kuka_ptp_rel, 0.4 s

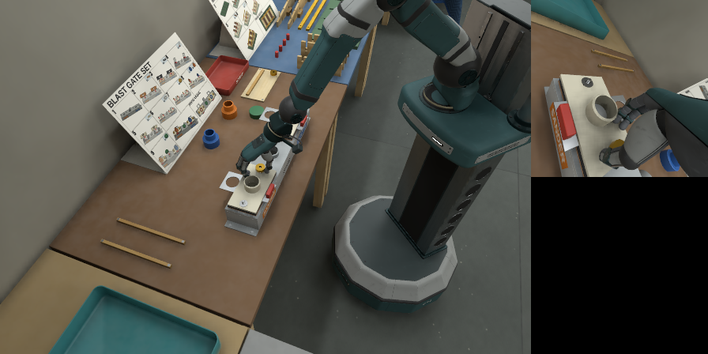R joints 12 39 113 -9 0, 608 -104 924, 0 0 -100, 98 -21 0, 42, tips 15 17 124, 24 74 125, 6 74 125. Torso joints 705. Base. Camera 844 593 1801, -22 -59 -78, -91 40 -4

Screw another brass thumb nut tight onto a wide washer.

PTP_REL {A1 -0.20, A2 -1.09, A3 2.19, A4 -0.78, A5 -0.27}
GRIP(40.4)
SET_thumb({thumb_x -2.9, thumb_y -2.4, thumb_z 0.2})
